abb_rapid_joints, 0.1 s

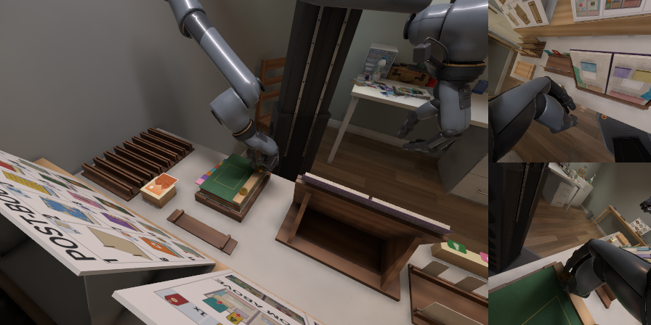R joints -33 54 -34 121 62 -42 -73, 175 -206 82, -1 0 -100, 5 100 0, 14, tips 16 31 123, 25 61 125, 6 61 125, -13 42 57. L joints -1 26 -52 134 3 -113 76, 307 85 271, -44 -8 -90, -83 -34 44, 10, tips 17 -33 124, 25 -60 124, 6 -61 125, -14 -61 121. Torso joints 931. Base. Camera 676 -337 513, -76 12 -64, 9 99 8
T_ROB_R: MoveAbsJ [-32.9,54.5,-33.5,120.7,62.2,-42.1,-73.2], vmax, fine, tool0;
T_ROB_R: g_MoveTo 13.6;
T_ROB_R: Set_thumb [16.2,30.9,123.3];
T_ROB_R: Set_index [24.8,61.0,124.6];
T_ROB_R: Set_middle [5.6,60.9,124.7];
T_ROB_R: Set_ring [-13.5,42.0,56.6];
T_ROB_L: MoveAbsJ [-1.4,26.5,-52.2,134.0,3.3,-113.2,75.9], vmax, fine, tool0;
T_ROB_L: g_MoveTo 10.3;
T_ROB_L: Set_thumb [16.6,-33.3,123.8];
T_ROB_L: Set_index [24.7,-59.8,124.4];
T_ROB_L: Set_middle [5.6,-60.6,124.8];
T_ROB_L: Set_ring [-13.8,-61.0,121.2];
Set_torso [931.0];
Set_base [0.0,0.0,0.0];

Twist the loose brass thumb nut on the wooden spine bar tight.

T_ROB_R: MoveAbsJ [-44.8,44.5,-27.4,121.5,48.7,-33.2,-57.3], vmax, fine, tool0;
T_ROB_R: g_MoveTo 0.2;
T_ROB_R: Set_thumb [17.7,40.9,120.6];
T_ROB_R: Set_index [24.8,57.0,123.4];
T_ROB_R: Set_middle [5.6,56.0,122.6];
T_ROB_R: Set_ring [-13.3,41.8,56.7];
T_ROB_L: MoveAbsJ [-1.5,26.6,-52.2,134.1,3.2,-113.1,75.9], vmax, fine, tool0;
T_ROB_L: g_MoveTo 10.6;
T_ROB_L: Set_thumb [16.3,-33.4,123.6];
T_ROB_L: Set_index [24.3,-60.0,124.4];
T_ROB_L: Set_middle [5.6,-59.8,124.1];
T_ROB_L: Set_ring [-13.4,-60.9,121.2];
Set_base [0.0,-0.3,0.0];
